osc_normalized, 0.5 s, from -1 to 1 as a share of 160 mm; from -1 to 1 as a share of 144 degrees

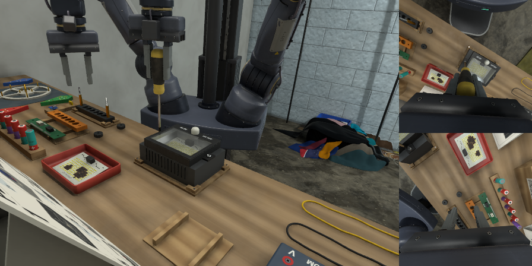R 425 -228 971, 0 0 -100, 72 -69 0, 39. L 432 6 1018, -1 0 -100, -10 100 0, 29. Base. Camera 978 285 1163, -86 -27 -43, -32 94 5

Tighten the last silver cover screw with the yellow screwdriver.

[0.000, 0.000, 0.000, 0.000, 0.000, 0.000, 0.29, -0.016, 0.000, -0.005, 0.001, -0.002, 0.419, 1.00, 0.000, 0.000, 0.000]
